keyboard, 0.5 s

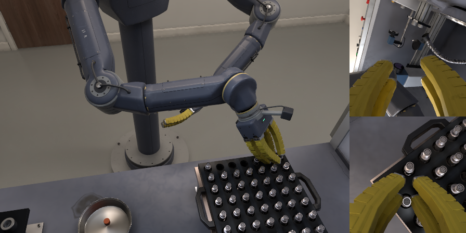R 280 631 459, 53 76 -37, -57 0 -82, 9. L -50 658 649, -80 1 -59, 52 48 -70, 36. Camera 806, 0 71 70, 100 0 0

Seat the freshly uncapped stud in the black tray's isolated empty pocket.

R> r14 z13 L> x1
